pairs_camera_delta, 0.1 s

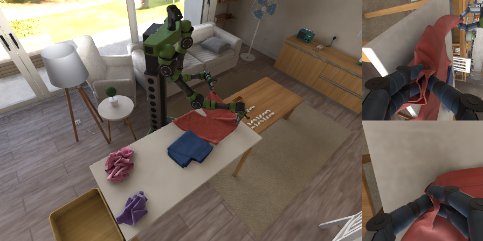R 523 6 1738, -1 64 77, -78 47 -41, 0, tips 0 4 141, 12 15 144, -12 17 144. L 326 -299 1969, 22 95 -22, 0 -23 -97, 0, tips 0 8 146, 12 -5 147, -12 -5 147. Base. Camera 2140, 5 -66 -75

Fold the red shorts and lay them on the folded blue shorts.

R: position x=-12 y=+0 z=-15 rotation rx=+0.4 ry=+0.3 rz=-0.3 thumb thumb_x=+0 thumb_y=+22 thumb_z=-16 index index_x=+0 index_y=-20 index_z=-8 middle middle_x=+0 middle_y=-19 middle_z=-7 | L: position x=-20 y=+0 z=-25 rotation rx=+2.9 ry=+8.1 rz=+2.7 grip=+1 thumb thumb_x=+0 thumb_y=-34 thumb_z=-23 index index_x=+0 index_y=+28 index_z=-17 middle middle_x=+0 middle_y=+26 middle_z=-16 | base forward=+0 left=+0 turn_left=+0.0
